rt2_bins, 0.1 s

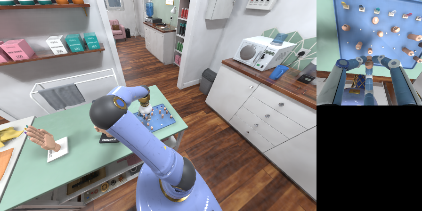R 478 -10 101, 0 0 -100, -38 -92 0, 16, tips 0 -15 146, 13 8 146, -15 8 146. Base. Camera 13 117 731, 62 -30 -72, -43 -90 0

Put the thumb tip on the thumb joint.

0 129 142 135 128 128 155 253 128 128 128 128 128 128 128 128 128 128 128 128
